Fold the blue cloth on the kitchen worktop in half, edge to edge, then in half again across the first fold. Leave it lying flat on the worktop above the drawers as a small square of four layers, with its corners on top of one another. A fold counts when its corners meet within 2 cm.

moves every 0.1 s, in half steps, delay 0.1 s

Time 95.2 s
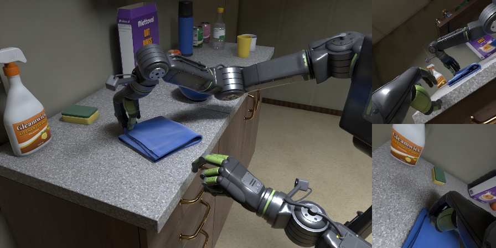C529 R463605428504600496427505568001t517541622i521558624m504558624r488555622l472557609e535584458 L513607378425548546540588475039t514480624i524426625m506426625r490460566l479461559e614616298

R500496502
hold
Rt500508497i500493498m500498500r500499500l501499500
R502498500m500497500
R498504502
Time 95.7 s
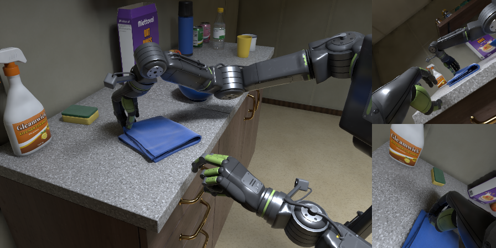C529 R463605429504600496427505568001t516541622i521557625m504557624r487554622l472556609e535584458 L513607378425548546540588475039t514480624i524426625m506426625r490460566l479461559e614616298

R497510505l500499500
R497508505t499504499i499496499m500500499r500501500l500502500
R497500505t499495501i500502500m500505501r500507500l500507500
R497496505t499490502i500507500m500507501r501507499l500508500
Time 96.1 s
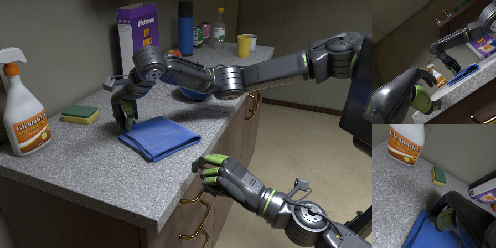C529 R462607430504600496427505568002t516540623i521557625m504557624r487554622l473556609e535584459 L513607378425548546540588475039t514480624i524426625m506426625r490460566l479461559e614616298

R496496503t499489502i500507500m500507501r500508499l500507500
R498494502t499489501i500509500m500507500r500509500l500508500
R498492502t500494500i500505500m500504500l500507500
R499484504t500493500i500506500m500506500r500508500l500508500
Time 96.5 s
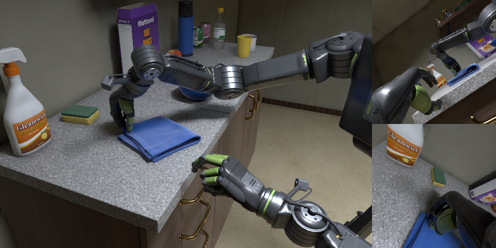C529 R460606431504600496427505568022t515528625i521566625m504566625r487565621l473566609e535584459 L513607378425548546540588475039t514480624i524426625m506426625r490460566l479461559e614616298

R500474502r500505500
R504450499502496502500t500491500i500508500m500508500r500508500l500509500
R510426498503492504500t500495500i500504500m500504500r500504500l500505500
R526420497505490505500t500493500i500507500m500507500r500507500l500507500
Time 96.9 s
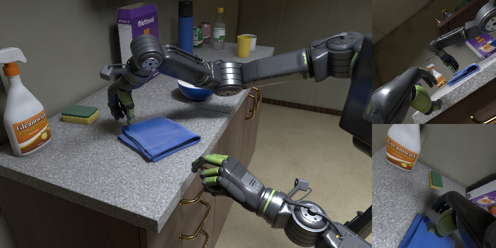C529 R460598432503600497425504567037t515521625i521573625m504573625r487573622l473576609e534581458 L513607378425548546540588475039t514480624i524426625m506426625r490460566l479461559e614616298

R542426496506488507500e499474525
R556432493506486507500t500494500i500506500m500506500r500506500l500506500e503450553
R564442495503488505500i500504500m500504500r500504500e508426570
R575454495503490504500t500495500i500504500m500504500r500504500l500504500e517420574
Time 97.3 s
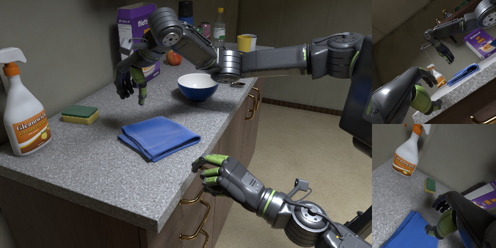C529 R469583431498600501420497559049t515515625i521579625m504579625r487580622l472582609e533573465 L513607378425548546540588475039t514480624i524426625m506426625r490460566l479461559e614616298

R578464494503490504500t500495500i500504500m500504500r500504500l500504500e521426563
R582472493502490502500i500504500r500504500e523430552 Le501502504
R578478492502492502500e523440540
R550488496i500501500m500501500e515464523
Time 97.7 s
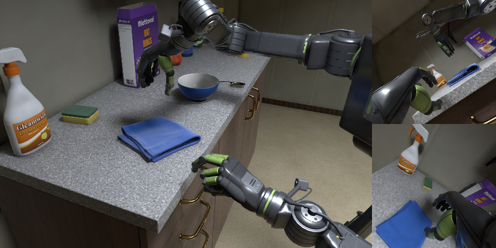C529 R486576430494600504416493553059t515510625i521584625m504583625r487584622l472587609e538557479 L513607378425547546540588475039t514480624i524426625m506426625r490460566l479461559e614616298

R518494498
hold
hold
hold
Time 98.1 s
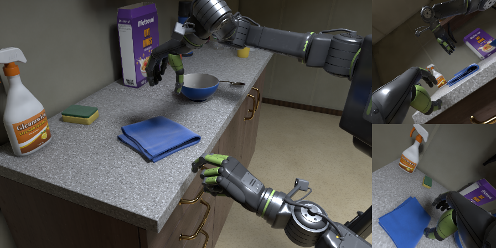C529 R489575429494600504415493552060t515509625i521584625m504584625r487585621l472587609e540552482 L513607378425548546540588475039t514480624i524426625m506426625r490460566l479461559e614616298

R504496499
hold
hold
hold
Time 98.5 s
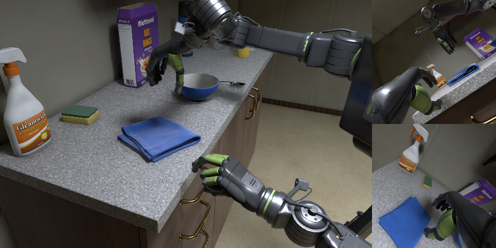C529 R489575429494600504415493552060t515509625i521584625m504584625r487585621l472587609e540552482 L513607378425548546540588475039t514480624i524426625m506426625r490460566l479461559e614616298

hold
hold
hold
hold
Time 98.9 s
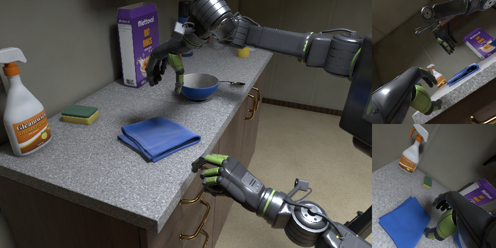C529 R489575429494600504415493552060t515509625i521584625m504584625r487585621l472587609e540552482 L513607378425548546540588475039t514480624i524426625m506426625r490460566l479461559e614616298

done
